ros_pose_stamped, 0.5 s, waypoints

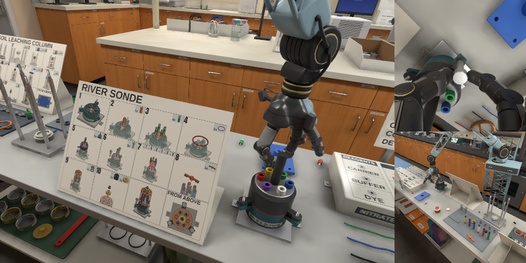R 496 -585 130, 0 0 -100, 51 -86 0, 19, tips 0 -22 175, 30 121 160, 0 20 177, -30 121 160. Base. Camera 3 -413 480, 86 6 -51, 11 -99 6
pose: {position: {x: 0.4963, y: -0.5850, z: 0.1298}, orientation: {x: -0.964, y: -0.267, z: 0.002, w: 0.000}}
gripper: {position: 0.0191}
thumb: {thumb_x: 0.0000, thumb_y: -0.0224, thumb_z: 0.1754}
index: {index_x: 0.0303, index_y: 0.1212, index_z: 0.1599}
middle: {middle_x: 0.0000, middle_y: 0.0200, middle_z: 0.1775}
ring: {ring_x: -0.0303, ring_y: 0.1206, ring_z: 0.1603}
base: {forward: 0.0000, left: 0.0000, turn_left: 0.000}

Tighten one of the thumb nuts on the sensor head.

pose: {position: {x: 0.4964, y: -0.5845, z: 0.1305}, orientation: {x: -1.000, y: 0.008, z: 0.001, w: 0.001}}
gripper: {position: 0.0041}
thumb: {thumb_x: 0.0000, thumb_y: -0.0103, thumb_z: 0.1709}
index: {index_x: 0.0303, index_y: 0.1055, index_z: 0.1709}
middle: {middle_x: 0.0000, middle_y: 0.0002, middle_z: 0.1695}
ring: {ring_x: -0.0303, ring_y: 0.1054, ring_z: 0.1708}
base: {forward: 0.0001, left: 0.0000, turn_left: 0.000}
